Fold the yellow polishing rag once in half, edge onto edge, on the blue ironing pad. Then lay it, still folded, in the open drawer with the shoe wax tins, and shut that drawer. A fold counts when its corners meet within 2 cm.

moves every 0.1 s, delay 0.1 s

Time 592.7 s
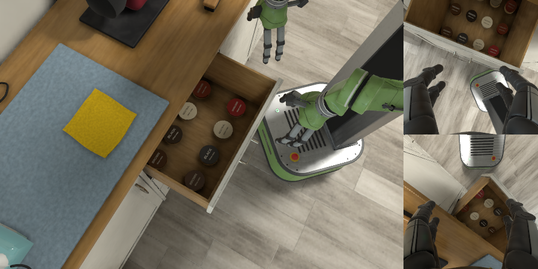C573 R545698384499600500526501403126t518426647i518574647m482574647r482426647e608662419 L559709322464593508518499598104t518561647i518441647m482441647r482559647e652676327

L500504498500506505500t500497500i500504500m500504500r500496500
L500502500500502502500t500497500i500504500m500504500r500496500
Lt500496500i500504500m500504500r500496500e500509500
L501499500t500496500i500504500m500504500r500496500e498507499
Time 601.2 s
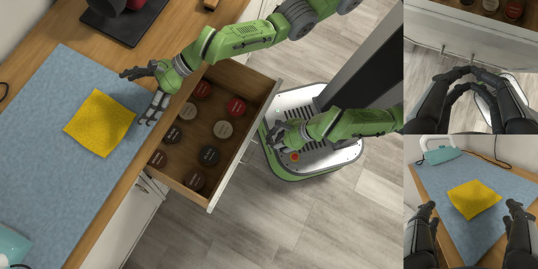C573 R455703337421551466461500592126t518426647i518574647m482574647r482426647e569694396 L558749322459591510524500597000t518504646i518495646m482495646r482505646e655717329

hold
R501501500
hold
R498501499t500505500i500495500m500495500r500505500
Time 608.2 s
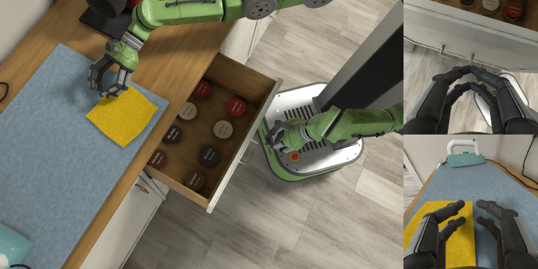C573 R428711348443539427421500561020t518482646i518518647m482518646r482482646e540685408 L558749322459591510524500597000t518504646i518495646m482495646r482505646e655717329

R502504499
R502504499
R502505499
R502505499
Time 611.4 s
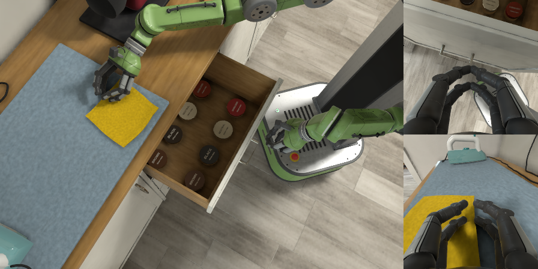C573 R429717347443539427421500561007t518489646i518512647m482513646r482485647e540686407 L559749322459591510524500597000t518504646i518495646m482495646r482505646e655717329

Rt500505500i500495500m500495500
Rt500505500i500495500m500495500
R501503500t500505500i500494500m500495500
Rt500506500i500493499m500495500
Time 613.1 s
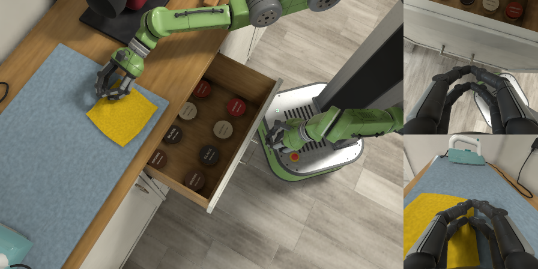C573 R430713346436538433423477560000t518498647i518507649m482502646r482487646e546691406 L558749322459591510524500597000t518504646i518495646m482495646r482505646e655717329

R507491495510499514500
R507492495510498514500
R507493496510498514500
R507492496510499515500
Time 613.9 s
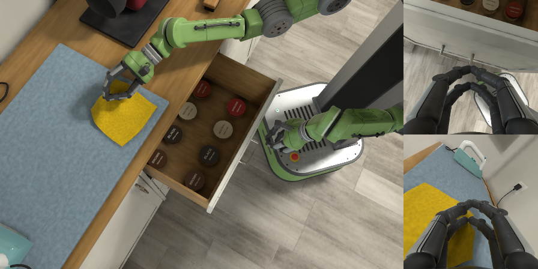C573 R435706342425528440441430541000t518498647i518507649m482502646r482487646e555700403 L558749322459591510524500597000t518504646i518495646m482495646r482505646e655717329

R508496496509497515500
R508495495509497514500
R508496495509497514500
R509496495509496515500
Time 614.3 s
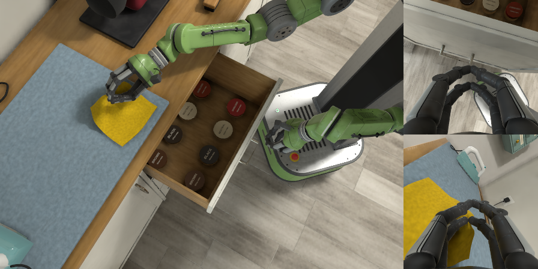C573 R438705340422520440457414527000t518498647i518507649m482502646r482487646e559705403 L558749322459591510524500597000t518504646i518495646m482495646r482505646e655717329

R510497495509495515500r500537477
R511497495508495515500
R511498494507495515500
R514500491507494514500
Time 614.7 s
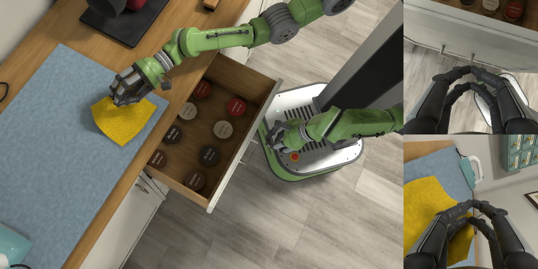C573 R442703337423511437476404512000t518498647i518507649m482502646r482487646e562709403 L558749322459591510524500597000t518504646i518495646m482495646r482505646e655717329

R519501488506493513500
R519503487504494509500
R517506490502497505500
R512505494
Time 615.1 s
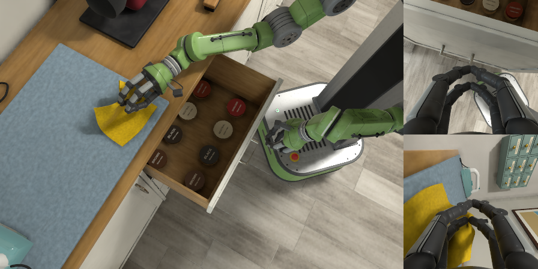C573 R449704332427503431494400502000t518498647i518507649m482502646r482487646e566714403 L558749322459591510524500597000t518504646i518495646m482495646r482505646e655717329

hold
hold
hold
hold
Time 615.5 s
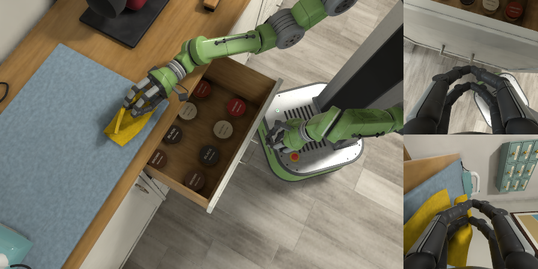C573 R451705331428502431495400502000t518498647i518507649m482502646r482487646e568715403 L558749322459591510524500597000t518504646i518495646m482495646r482505646e655717329

hold
R501499500
hold
hold
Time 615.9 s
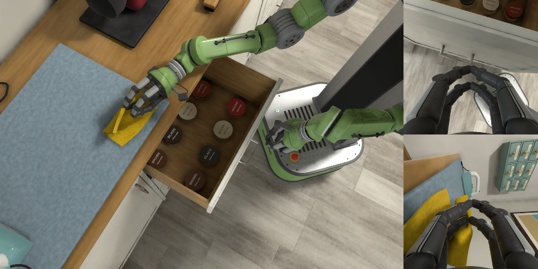C573 R451705331428502431495400502000t518498647i518507649m482502646r482487646e568715403 L558749322459591510524500597000t518504646i518495646m482495646r482505646e655717329

hold
hold
hold
hold
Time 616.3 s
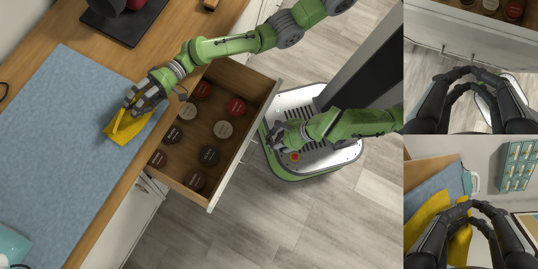C573 R451705330428502431495400502000t518498647i518507649m482502646r482487646e568715403 L558749322459591510524500597000t518504646i518495646m482495646r482505646e655717329

hold
hold
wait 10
R503503496500503498500
R506505491498506496500
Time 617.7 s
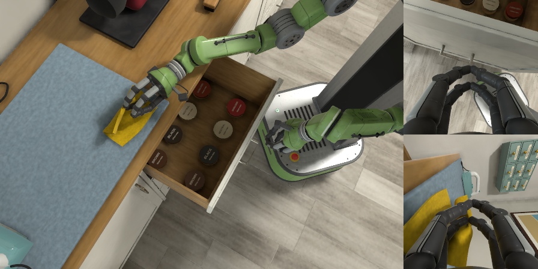C573 R451705330428502431495400502000t518498647i518507649m482502646r482487646e568715403 L558749322459591510524500597000t518504646i518495646m482495646r482505646e655717329

R508507489497508494500
R508508488496510492500
R507508490494510490500
R504506494492508489500
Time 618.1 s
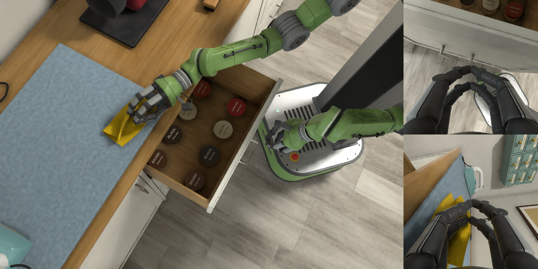C573 R454709326421507440486401507000t518498647i518507649m482502646r482487646e572714400 L558749322459591510524500597000t518504646i518495646m482495646r482505646e655717329

R502505497493506490500
R501505498495505492500
R501502499497503496500
R501501500
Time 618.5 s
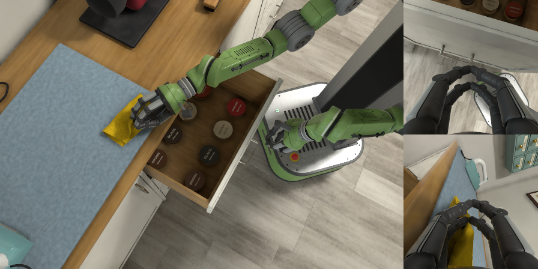C573 R454712324416513447474405518000t518498647i518507649m482502646r482487645e573711398 L558749322459591510524500597000t518504646i518495646m482495646r482505646e655717329

hold
hold
hold
hold
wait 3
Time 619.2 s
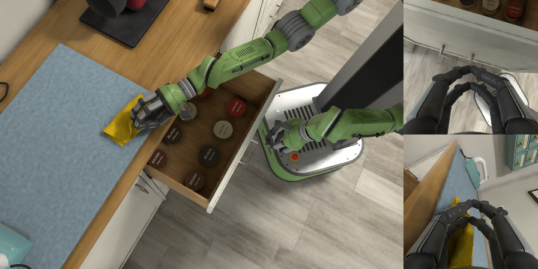C573 R454712324416513447473406519000t518498647i518507649m482502646r482488645e573711398 L558749322459591510524500597000t518504646i518495646m482495646r482505646e655717329

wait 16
R499498502499498500500
R498496503499496499500
R495495506500494500500
R494495507500493501500
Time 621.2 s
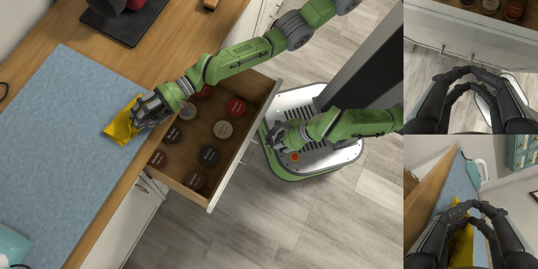C573 R454711324419514444471406518000t518498647i518507649m482502646r482488645e572711398 L558749322459591510524500597000t518504646i518495646m482495646r482505646e655717329

R497497505500495500500
R500497502
hold
hold
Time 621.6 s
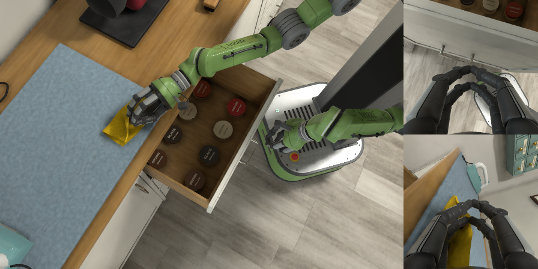C573 R452710326422514439470406516000t518498647i518507649m482502646r482488645e570711400 L558749322459591510524500597000t518504646i518495646m482495646r482505646e655717329

hold
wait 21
R501498500i500457468
R502497499t500523484i500463474m500471479r500532482
R504497498t500506493i500483489m500490492r500516493
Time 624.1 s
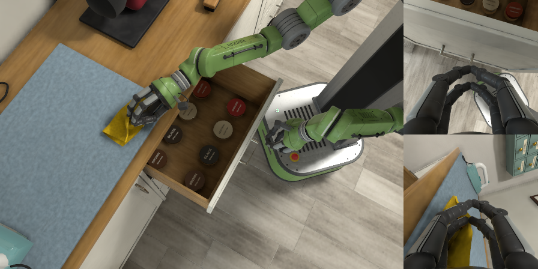C573 R452710326422514439470406516000t518498647i518507649m482502646r482487646e570711400 L558749322459591510524500597000t518504646i518495646m482495646r482505646e655717329

R506497496t500489499i500504497m500510500r500500499
R509497494t500487500i500511499m500514501r500495501
R512497492t500489501m500514501r500493502
R516497489i500508501m500509501r500494502
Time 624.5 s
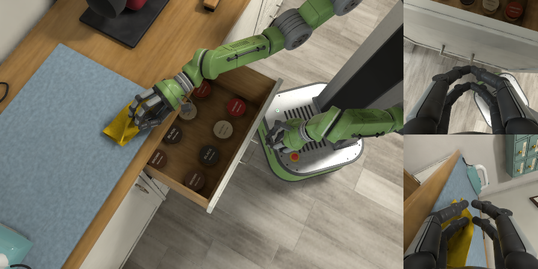C573 R455709323422514439470406516009t518487646i518512646m482512646r482486645e571711399 L558749322459591510524500597000t518504646i518495646m482495646r482505646e655717329

R518495487499500499500m500503500r500498500
R514489489497502494500
R509483492495504488500m500499500r500501500e501484494 Le499501500
R503482497495506485500
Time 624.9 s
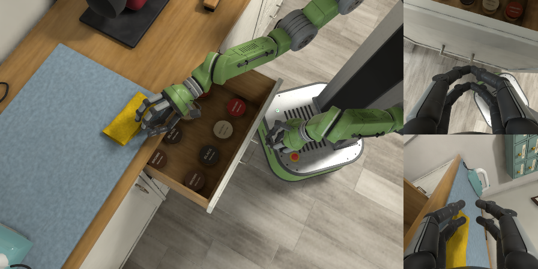C573 R461706318422517440465409520018t518483647i518517647m482518646r482483646e575710398 L558749322459591510524500597000t518504646i518495646m482495646r482505646e655717329

R498484502494506484500
R495487505494506484500
R493489507495507485500
R492494508495507485500
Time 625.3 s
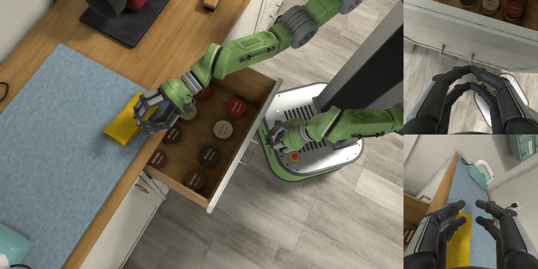C573 R460700319422531446447421532018t518483647i518517647m482517646r482483647e572702395 L558749322459591510524500597000t518504646i518495646m482495646r482505646e655717329

R492497507494506484500
R492498507494506484500
R491501508495506484500
R491501508495506485500
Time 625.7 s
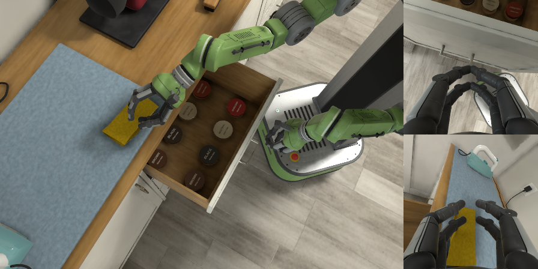C573 R457700322426544450434439544018t518483647i518517647m482517646r482483647e567696394 L558749322459591510524500597000t518504646i518495646m482495646r482505646e655717329

R491500509494506485500
R491500509494506484500
R490500508495506484500
R490501508495506485500
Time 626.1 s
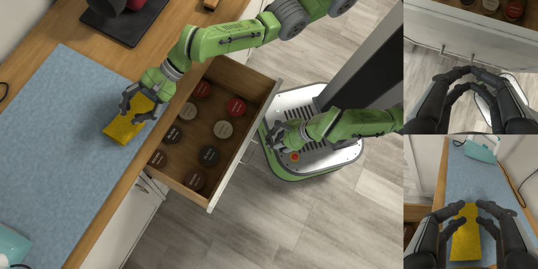C573 R452701326433557452426460555018t518483647i518517647m482517646r482483647e561688393 L558749322459591510524500597000t518504646i518495646m482495646r482505646e655717329

R491501508494506485500
R491501508494506484500
R490500508495505484500
R490502508495505485500
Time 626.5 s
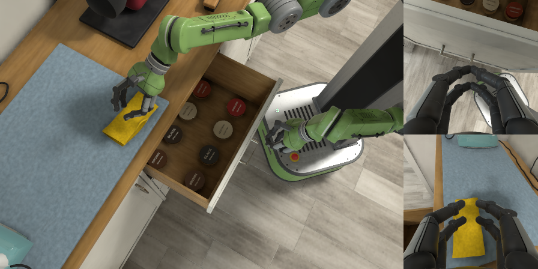C573 R448702329444567452425484564018t518483647i518517647m482517646r482483647e553679392 L558749322459591510524500597000t518504646i518495646m482495646r482505646e655717329

R491501507495506486500
R495500505497504491500
hold
hold
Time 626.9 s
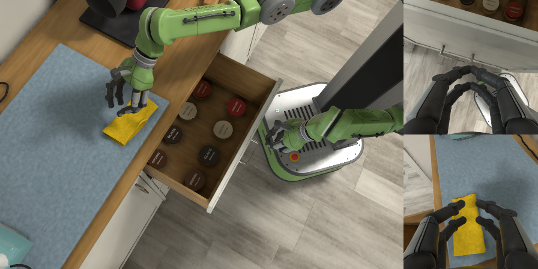C573 R445703331453573451428500570018t518483647i518517647m482517646r482483647e546670393 L558749322459591510524500597000t518504646i518495646m482495646r482505646e655717329

hold
R497513500t500497500i500503500m500503500r500497500
R493527499t500495500i500506500m500505500r500494500
R494527500t500495500m500505500
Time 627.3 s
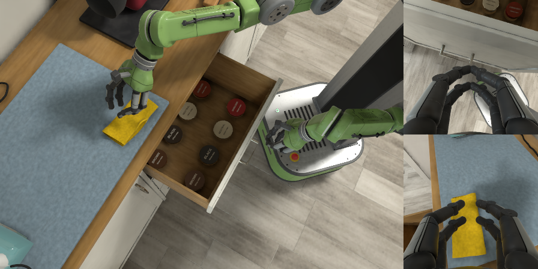C573 R444707331453573451428500569021t518481647i518518647m482518646r482482647e545670393 L559749322459591510524500597000t518504646i518495646m482495646r482505646e655717329

R498519500
R501509500
R502502501
hold
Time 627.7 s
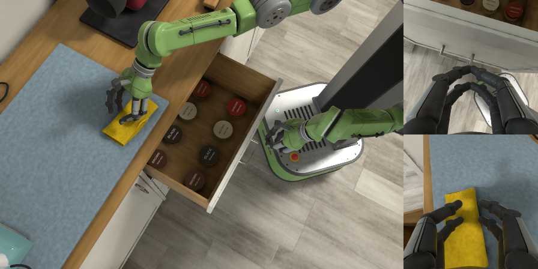C573 R443715331452573451428500569029t518477647i518523647m482522646r482478647e544673392 L558749322459591510524500597000t518504646i518495646m482495646r482505646e655717329

hold
hold
R501501500e499505500
R502502500e500507500 Le499500500
R502502500e499504500
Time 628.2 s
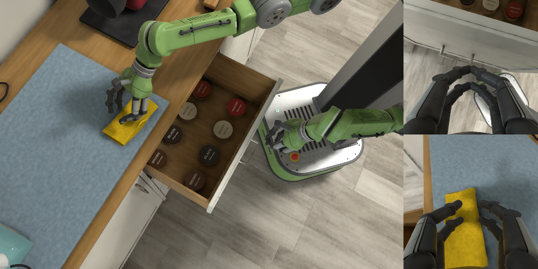C573 R443715331452573451428500569029t518477647i518523647m482522647r482477647e544674392 L558749322459591510524500597000t518504646i518495646m482495646r482505646e655718329

R502501500
R502504501
R501503501
R501504500
